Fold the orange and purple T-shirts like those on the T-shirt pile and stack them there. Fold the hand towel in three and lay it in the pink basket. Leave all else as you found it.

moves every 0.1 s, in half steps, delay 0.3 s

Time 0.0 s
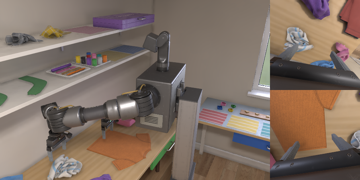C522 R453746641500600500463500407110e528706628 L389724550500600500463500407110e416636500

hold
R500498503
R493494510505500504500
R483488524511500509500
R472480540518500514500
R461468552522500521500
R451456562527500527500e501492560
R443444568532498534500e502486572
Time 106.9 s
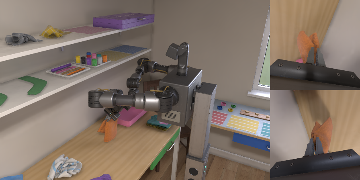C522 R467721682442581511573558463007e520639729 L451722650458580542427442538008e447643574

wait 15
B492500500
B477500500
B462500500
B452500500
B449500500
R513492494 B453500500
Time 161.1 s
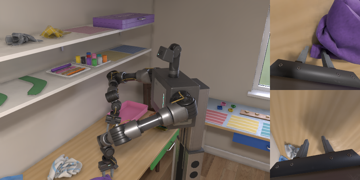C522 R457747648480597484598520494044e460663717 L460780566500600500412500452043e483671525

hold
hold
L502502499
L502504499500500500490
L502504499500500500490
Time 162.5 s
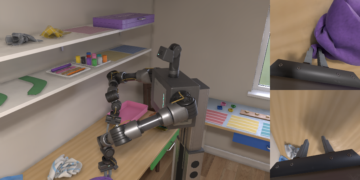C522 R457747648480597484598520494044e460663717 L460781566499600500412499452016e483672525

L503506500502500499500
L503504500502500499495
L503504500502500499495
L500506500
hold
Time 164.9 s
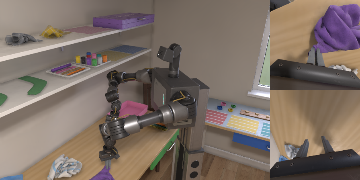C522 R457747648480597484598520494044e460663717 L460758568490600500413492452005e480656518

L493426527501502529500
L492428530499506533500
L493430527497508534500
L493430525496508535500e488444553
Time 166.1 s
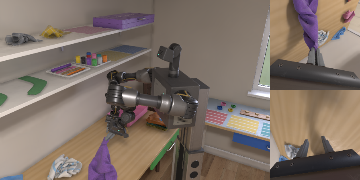C522 R457747648480597484598520494044e460663717 L457717583436577503429442461004e477622542

hold
B500500498
B500500490
B500500478
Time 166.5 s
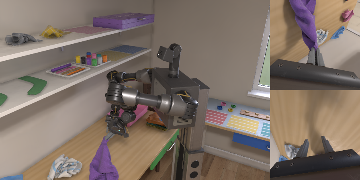C522 R457747647480597484598520494044e460663717 L457717582436577503429442460004e477622543

L501500502498500501500 B500500464
R501500504500502500500 L501498504 B500500452
B500500441
L501498504 B500500435
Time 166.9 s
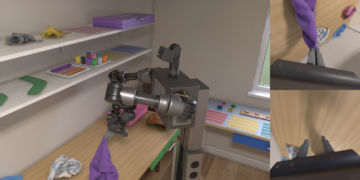C522 R459747654479597485597520489044e466663723 L455718589436577507427442465004e474622549

R501500502 B500500428
B500500423
B500500422
L501500502 B500500423
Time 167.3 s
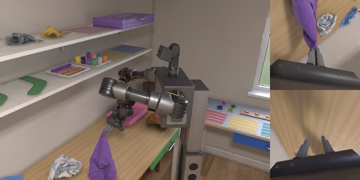C522 R469747675476597490593520470044e489663741 L453717612438576518422441479004e464622569

L501500502500502500500 B500500427
B500500432
B500500439
B500500450
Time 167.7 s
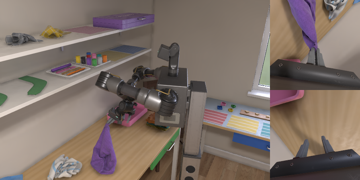C522 R486747697474597495584520450044e521663756 L456718639444576532419441498004e457622595

B500500462
L499500496 B500500474
R498500497 B500500487
R497500495 L497500495 B495500496
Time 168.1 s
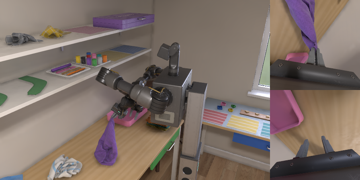C522 R501747709474597499575520437044e544663763 L462717656450576540420441511004e456622612

B482500500
B466500501
L512492496501498502490 B454500501
B447500500
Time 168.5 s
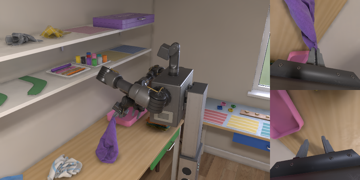C522 R504748709475597499574519435044e550663762 L464718658451577542420442513004e458622614

R510494497 L511494495 B444500499
B446500499
B455500500
B470500500
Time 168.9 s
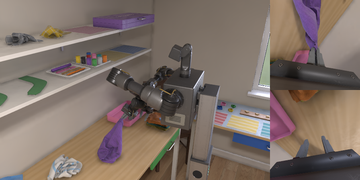C522 R526747700474596500574520435044e569663753 L486717648450576542420441512004e478622606

B485500500
hold
hold
hold
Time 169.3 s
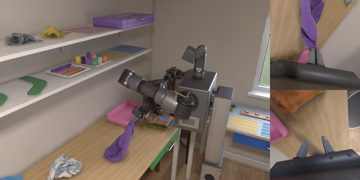C522 R539747694474596500574520435044e582663748 L499717642450576542420441512004e491622600

hold
hold
hold
hold
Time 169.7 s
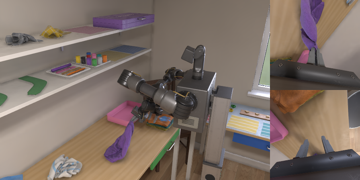C522 R538747695474597500574520435044e582663748 L498718643450576541420442512004e491622600

hold
hold
hold
hold
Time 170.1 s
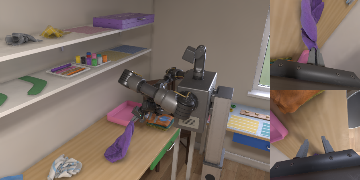C522 R538747695474597500574520435044e582663748 L498718643450576541420442512004e491622600

hold
hold
R500498500 L500498500
R500490500e500490500 L500490500e500490500
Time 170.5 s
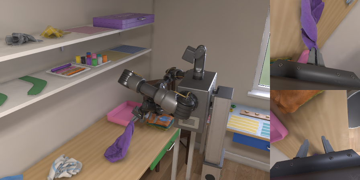C522 R538747695474597500574520435044e582663748 L498717643450576541420441512004e491622600

R500474500e500476500 L502474499e500476500
R500458500e500460500 L502458499e500460500
R502448499e498450501 L502448499e500448497
R500448497e497452500 L500448500e500448497
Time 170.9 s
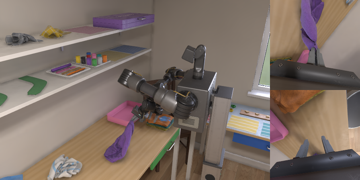C522 R538745695474597500574520435044e582660748 L498715643450576541420441512004e491620600

R500454497e499456498 L500454500e500456500
R499454498e500454500 L500454500e500454500
R500454500e500454500 L500454500e500454500
R500454500e500454500 L500454500e500454500
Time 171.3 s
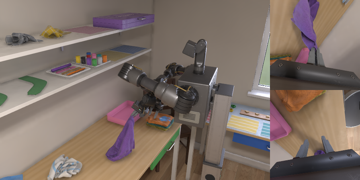C522 R538735695474597500574520435044e582651748 L498705643450576541420441512004e491609599

R502456499e500456500 L502456499e500456500
R500464500e502460499 L502462499e498462501
R500476500e504472499 L500476500e500474503
Le500490503
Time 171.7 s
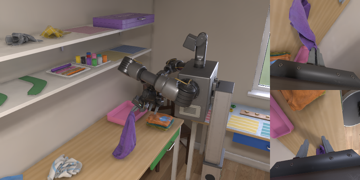C522 R538725695474597500574520435044e582641748 L498695643450576541420441512004e491600600

hold
hold
R500498500
hold
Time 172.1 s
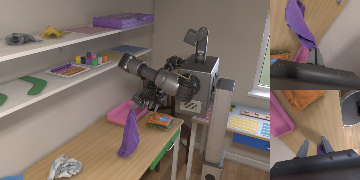C522 R538722695474597500574520435044e582638747 L498693643450576541420441512004e491597600

hold
hold
hold
hold
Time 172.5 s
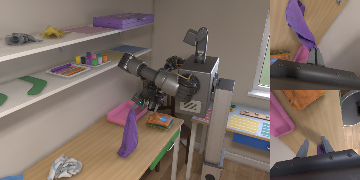C522 R538722695474597500574520435044e582638747 L498693643450576541420441512004e491597600

hold
hold
hold
hold
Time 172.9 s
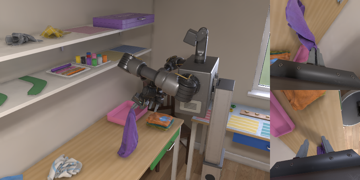C522 R538722695474597500574520435044e582638747 L498693643450576541420441512004e491597600

hold
hold
hold
hold
hold
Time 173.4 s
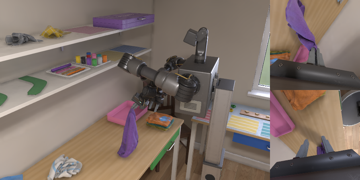C522 R538722695474597500574520435044e582638747 L498693643450576541420441512004e491597600

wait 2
R497506495494498502505 L497484495507502500500
R493514493487498506500 L492470489514504500500
R489522488480496509500 L486454483524506500500
R488524486475496513506 L484444482529508499500
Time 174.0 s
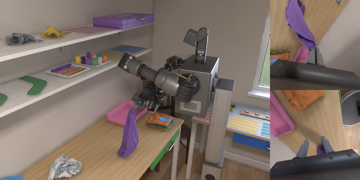C522 R538722695474597499574520435044e583638748 L498692643450576542420441512004e490597599

R485526486472494515500 L483438480532508500500
R485526486472494515503 L483438480533510498500
R485524486472494515500 L484438482533510498500
R485526486472496515503 L483434480535508497500
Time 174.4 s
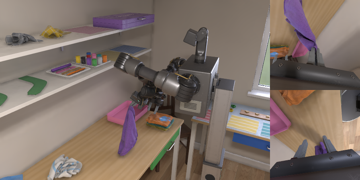C522 R536727693468593485574515435052e596644750 L495683640453568556420441505004e482593584

R484524487472496515500 L483432480535508497500
R486524488470494516503 L483432480534510500500
R487522489473494517500 L482432478536510502500
R489524491472496515504 L479432478536508502500
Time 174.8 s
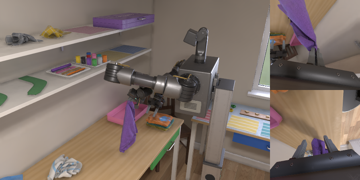C522 R532733690460585466576510435058e605649750 L492670636458554572419442496004e470611546

R488524494472496515500 L481430480536508502500
R489526495472494515503 L480428482536508502500
R488524494472494515500 L480428482536508499500
R487524492472496515500 L480428482534508500500
